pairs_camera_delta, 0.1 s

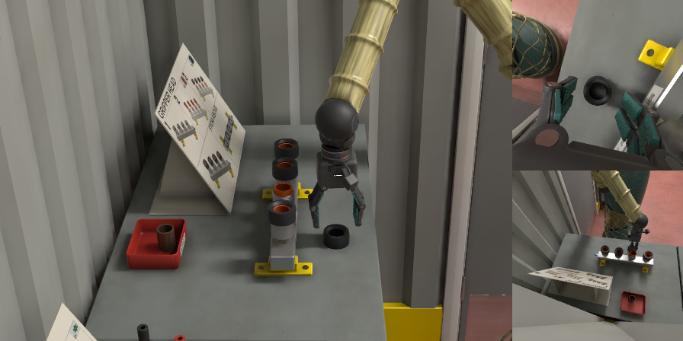R 172 98 1832, 4 87 50, -100 5 0, 76. Camera 1918, -4 -87 -50

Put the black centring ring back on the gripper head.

position x=+0 y=+5 z=+3 rotation rx=+0.0 ry=+0.2 rz=+0.1
